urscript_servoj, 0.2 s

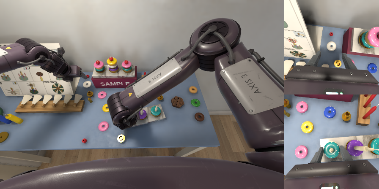R joints 97 -6 -121 107 -62 -27 9, 383 69 54, 41 9 -91, 22 -98 0, 55. L joints 103 59 -120 92 -50 -8 -56, 602 345 123, 43 0 -90, 2 -100 1, 70. Torso joints 764. Base. Head -2 56. Camera 127 0 643, 55 -2 -83, -4 -100 0
servoj([1.6925, -0.1022, -2.1047, 1.8733, -1.0816, -0.4761, 0.1598]) # right
rq_move(128) # right
servoj([1.8017, 1.0214, -2.0970, 1.6090, -0.8692, -0.1408, -0.9797]) # left
rq_move(93) # left
set_torso([0.764])
set_base([0.000, 0.000, 0.0000])
set_head([-0.0364, 0.9785])

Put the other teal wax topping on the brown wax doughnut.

servoj([1.6917, -0.0999, -2.1069, 1.8742, -1.0799, -0.4766, 0.1577]) # right
rq_move(92) # right
set_base([0.000, 0.000, 0.0002])
